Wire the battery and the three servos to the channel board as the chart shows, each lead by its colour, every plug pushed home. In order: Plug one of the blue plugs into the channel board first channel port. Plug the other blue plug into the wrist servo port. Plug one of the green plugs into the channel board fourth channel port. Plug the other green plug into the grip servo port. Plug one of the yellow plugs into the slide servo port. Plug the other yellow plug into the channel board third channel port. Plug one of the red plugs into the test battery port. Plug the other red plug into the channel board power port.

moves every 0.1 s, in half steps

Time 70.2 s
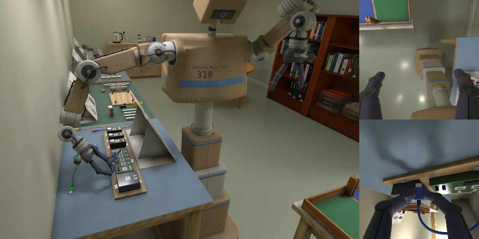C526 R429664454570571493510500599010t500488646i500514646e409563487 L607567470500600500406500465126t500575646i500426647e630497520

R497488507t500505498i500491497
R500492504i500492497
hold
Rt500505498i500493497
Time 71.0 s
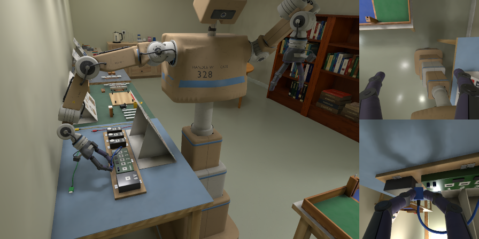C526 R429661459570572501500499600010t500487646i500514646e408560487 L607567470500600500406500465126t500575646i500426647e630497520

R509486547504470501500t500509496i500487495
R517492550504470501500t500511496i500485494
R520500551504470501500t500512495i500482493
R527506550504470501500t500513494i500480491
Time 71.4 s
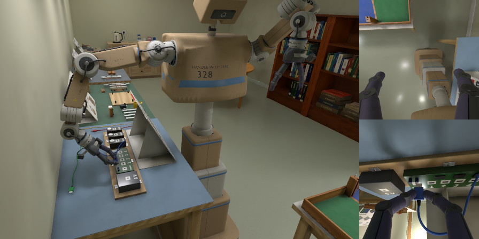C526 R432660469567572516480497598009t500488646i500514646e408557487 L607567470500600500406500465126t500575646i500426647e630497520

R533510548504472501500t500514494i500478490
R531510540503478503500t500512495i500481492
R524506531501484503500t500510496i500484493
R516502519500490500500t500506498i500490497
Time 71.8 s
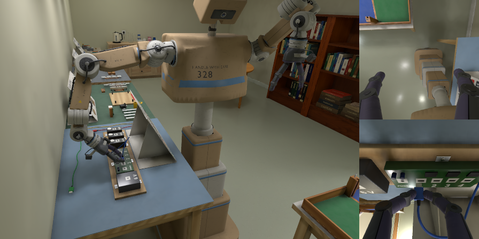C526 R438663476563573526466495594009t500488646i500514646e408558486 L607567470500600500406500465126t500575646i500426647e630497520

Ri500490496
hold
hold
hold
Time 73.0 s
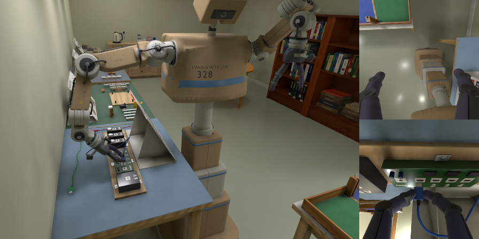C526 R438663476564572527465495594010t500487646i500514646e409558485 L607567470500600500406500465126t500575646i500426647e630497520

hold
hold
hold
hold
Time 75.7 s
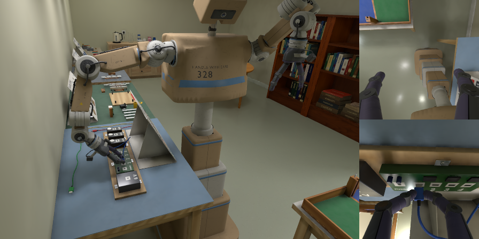C526 R438665477564573526465497594009t500488645i500514646e409560485 L607567470500600500406500465126t500575646i500426647e630497520

Rt500506498i500491497
R500498504
Rt500508497i500488496
Rt500510496i500486494
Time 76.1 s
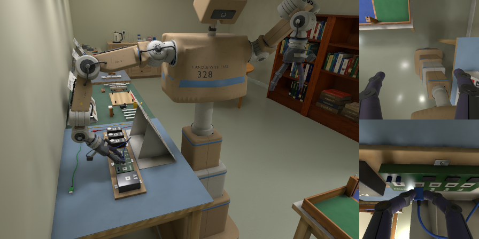C526 R438665477564573526465497594010t500487646i500514646e409560485 L607567470500600500406500465126t500575646i500426647e630497520

Rt500511495i500484493
Rt500513494i500482492
R500498504t500514494i500480491
Rt500508497i500488496
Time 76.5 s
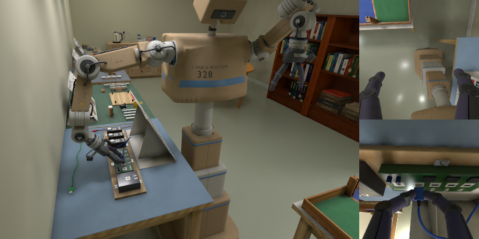C526 R438665477564573526465497594009t500488645i500514646e409560485 L607567470500600500406500465126t500575646i500426647e630497520

R500496504t500507497i500490496
R501494503t500509496i500488495
R501492503t500507497i500489496
Ri500491497
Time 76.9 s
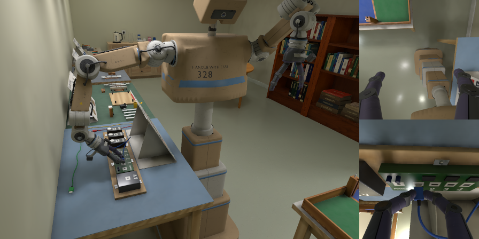C526 R438665477563573526465497594010t500488646i500514646e409559485 L607567470500600500406500465126t500575646i500426647e630497520

R501494503
R501496503i500490496
Rt500506498
hold
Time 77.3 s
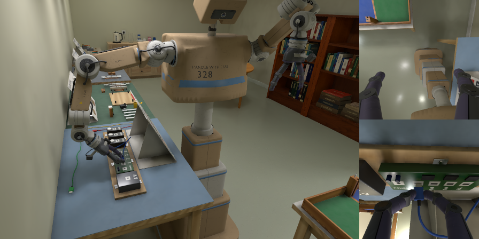C526 R437664477563573526465497594010t500488646i500514647e409559486 L607566470500600500406500465126t500575646i500426647e630497520

hold
hold
hold
R503496503
R504498501
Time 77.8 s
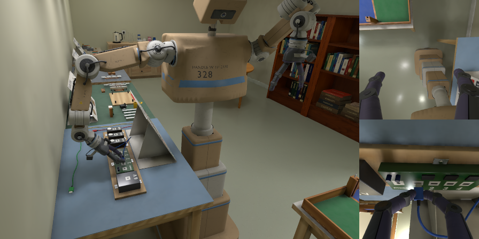C526 R438664477563573526465497594010t500487646i500514646e409559486 L607567470500600500406500465126t500575646i500426647e630497520

hold
R504500501
hold
R501500503
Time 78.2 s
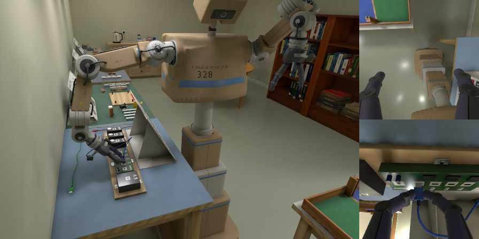C526 R438665477564573526465497594010t500487646i500514646e409559485 L607567470500600500406500465126t500575646i500426647e630497520

R501500503
R501502503
R501504503
Rt500508497i500490496
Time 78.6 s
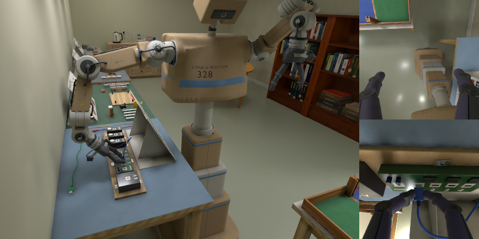C526 R438666477564573526465497594010t500487646i500514646e409560485 L607567470500600500406500465126t500575646i500426647e630497520

Rt500509496i500487495
Rt500511495i500485494
Rt500512495i500483493
Rt500514494i500480491
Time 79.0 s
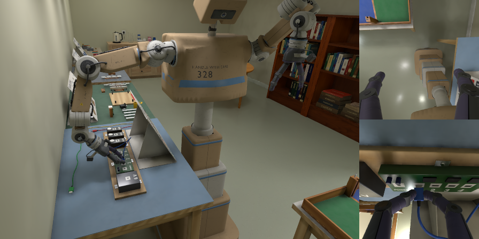C526 R438666477564573526465497594009t500488645i500514646e409560485 L607567470500600500406500465126t500575646i500426647e630497520

Ri500479490
R500502504
R501504503
R501504503
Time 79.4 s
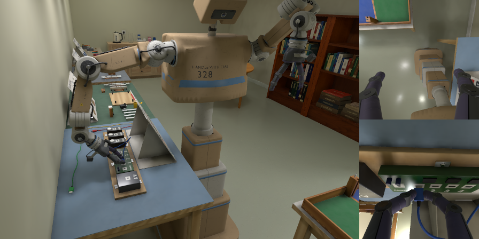C526 R438666477564573526465497594009t500488645i500513646e409560485 L607567470500600500406500465126t500575646i500426647e630497520

hold
R501504503
hold
hold
hold
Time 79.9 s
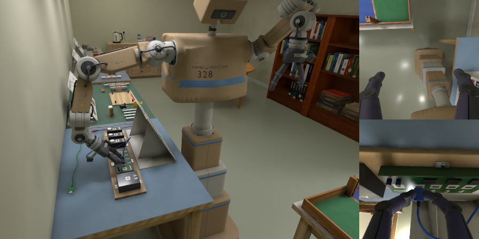C526 R438666477564573526465497594009t500488645i500513646e409561485 L607567470500600500406500465126t500575646i500426647e630497520

R502504505t500517492i500476488
R502506505i500475488
R500508504
hold
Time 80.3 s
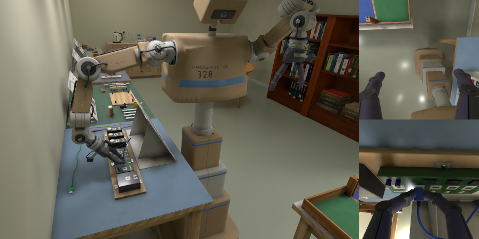C526 R438667477564573526465497594008t500488645i500513646e410561485 L607567470500600500406500465126t500575646i500426647e630497520

R500506504
hold
R500504504
R500504504
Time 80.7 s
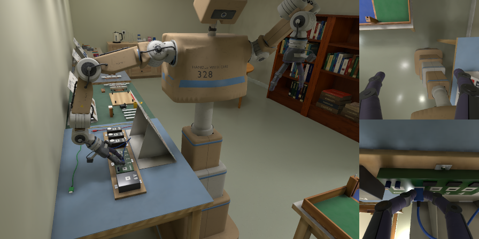C526 R438667477564573526465497594008t500488645i500513646e410562484 L607567470500600500406500465126t500575646i500426647e630497520

hold
R500504504
hold
hold
R500506504
R500508504
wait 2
R500504504
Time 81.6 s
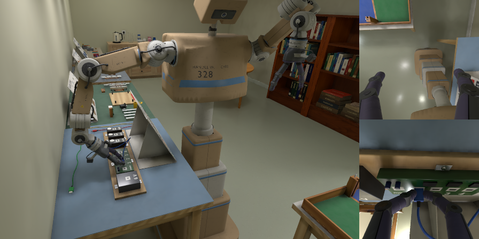C526 R438668477564572526465497594008t500488645i500513646e410562484 L607567470500600500406500465126t500575646i500426647e630497520

R500502504
R500500504
R502496505
R502494505
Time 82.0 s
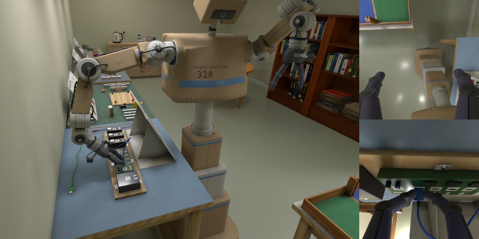C526 R438667477564573526465497594008t500488645i500513646e410562485 L607567470500600500406500465126t500575646i500426647e630497520

R502494505
Rt500515493i500478490
Rt500517492i500476489
Ri500475488
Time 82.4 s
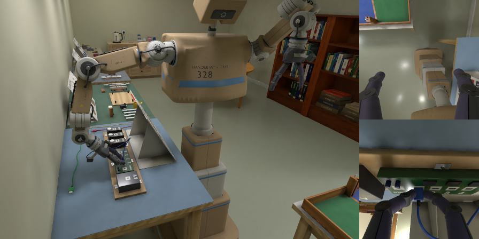C526 R438667477563573526465497594009t500488646i500513646e409561485 L607566470500600500406500465126t500575646i500426647e630497520

hold
Rt500514494i500481491
R503496503t500505498i500493498
Rt500499500i500501500
Rt500497500i500503500
R502496501t500495500i500505500
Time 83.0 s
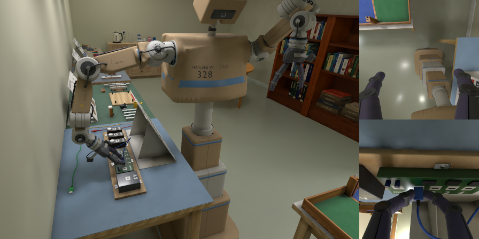C526 R438667477563573526465497594013t500485646i500515646e409561485 L607566470500600500406500465126t500575646i500426647e630497520

Rt500490500i500510500
Ri500508500
R501498503t500495500i500505500
hold
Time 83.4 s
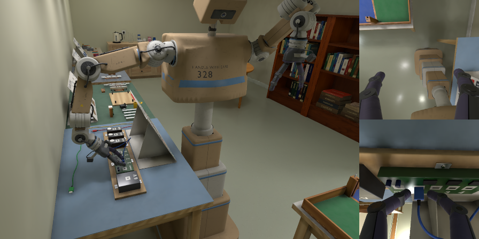C526 R438667477564573526465497594030t500476646i500523646e409561485 L607567470500600500406500465126t500575646i500426647e630497520

hold
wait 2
R468480489497500501500
R437462479494502504500
R428452482491506512500
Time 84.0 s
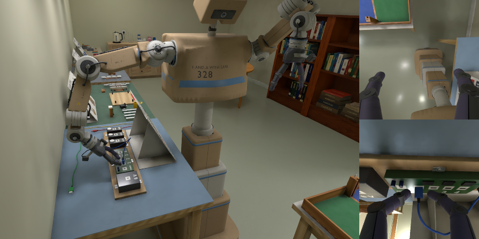C526 R432664475563574524466498594030t500476646i500523646e409559485 L607567470500600500406500465126t500575646i500426647e630497520

R445454493491508518500
R468468500493506512500
hold
R501496503
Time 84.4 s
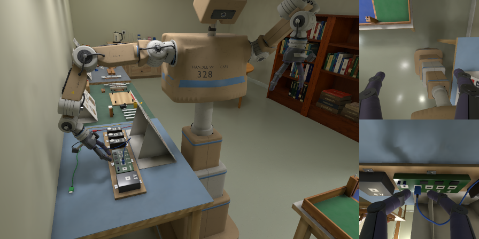C526 R424658473558580518470500595030t500476646i500523646e406552489 L607566470500600500406500465126t500575646i500426647e630497520

hold
R499496504501502503500
R493488508497510512500t500505499i500494499
R487480510494518519500t500502500i500498500
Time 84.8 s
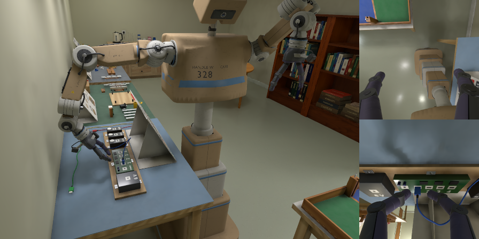C526 R423657473555582517472499596029t500477646i500522646e405550491 L607567470500600500406500465126t500575646i500426647e630497520

R487476512493524523500t500506498i500492498
R485474511495526524500t500499501i500501501
R483476510495526524500
R483480510497524525500
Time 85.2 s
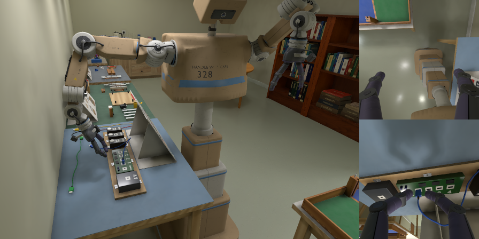C526 R419653475543590505489500599024t500479646i500519646e403539500 L607566470500600500406500465126t500575646i500426647e630497520

R484482513499524525500t500499500
R486482514498526525500
R485482516501526524500
R487484516501524524500
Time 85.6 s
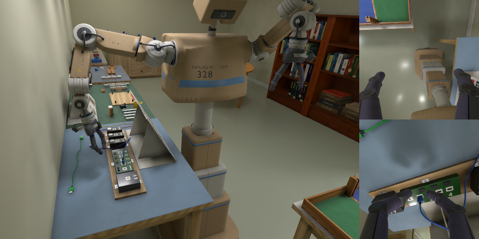C526 R415650477527596498507500600026t500478646i500521647e403532506 L607567470500600500406500465126t500575646i500426647e630497520

R487486516503524525500
R487490516503526525500
R486494518504526523500
R487496521506526524500
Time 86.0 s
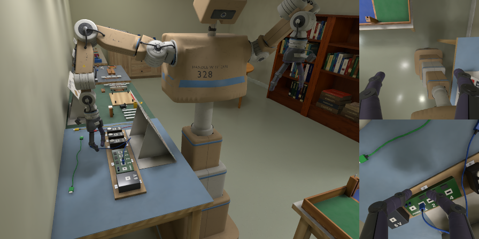C526 R411649480510600497525500597026t500478646i500521647e404529509 L607567470500600500406500465126t500575646i500426647e630497520

R489496522508526523500
R490496520508526523500
R488496519508526523500
R487496521509526521500
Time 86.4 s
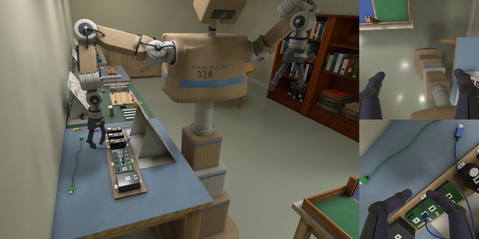C526 R408649484493600503543500590026t500478646i500521647e404529507 L607567470500600500406500465126t500575646i500426647e630497520

R488498523512526520500
R486500525513526520500
R485502526513526520500
R484504528513526520500
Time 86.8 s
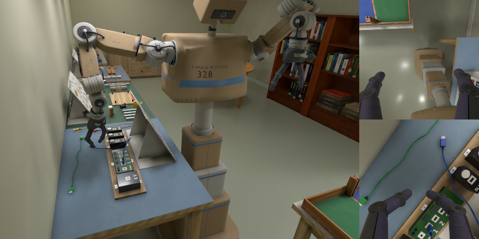C526 R405649489481597514559500581026t500478646i500521647e404533503 L607567470500600500406500465126t500575646i500426647e630497520

R484502528514526519500
R484502528516526519500
R484504530517526517500
R484506530517526516500
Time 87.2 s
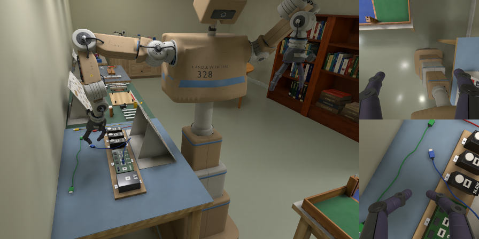C526 R401650494473592528573500569026t500478646i500521647e404539497 L607567470500600500406500465126t500575646i500426647e630497520

R483508532517528516500
R484508535517528516500
R485508537518526514500
R485506537519526512500
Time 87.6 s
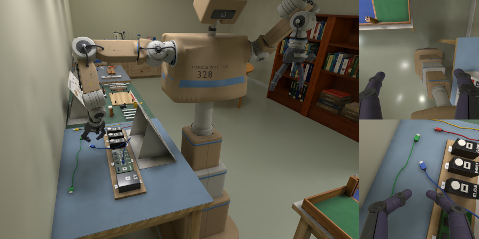C526 R397652501471585544585501553026t500478646i500521647e405545492 L607567470500600500406500465126t500575646i500426647e630497520

R485508537519528512500
R486512535520526510500
R488512530516522509500
R491508522511516504500
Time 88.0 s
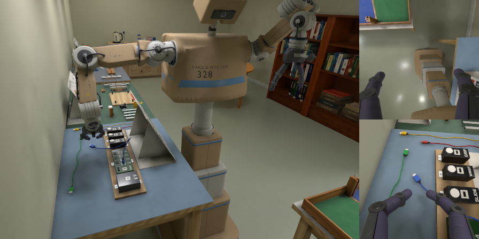C526 R394655509475576560593501537026t500478646i500521647e407553488 L607567470500600500406500465126t500575646i500426647e630497520

R496500516506508502500
hold
hold
R502498501
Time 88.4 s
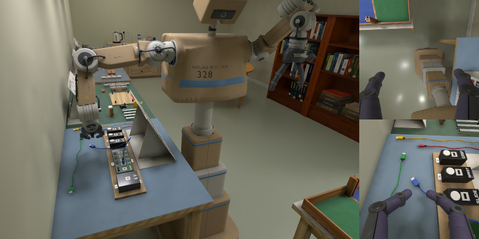C526 R394655510477574563594501534026t500478646i500521647e407554487 L607566470500600500406500465126t500575646i500426647e630497520

R501498503500498500500
R497500507500488500500
R494502515502476501500
R491504518502470501500
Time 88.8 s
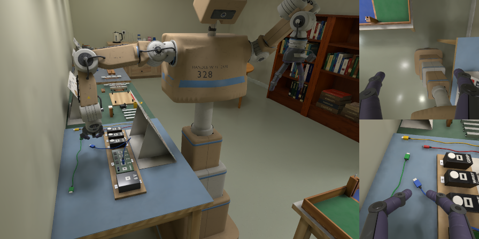C526 R393656512470574561590500544026t500478646i500521647e407554487 L607567470500600500406500465126t500575646i500426647e630497520

R490506520502468501500
R490510520502468501500
R492514520501468503500
R492516525501468503500
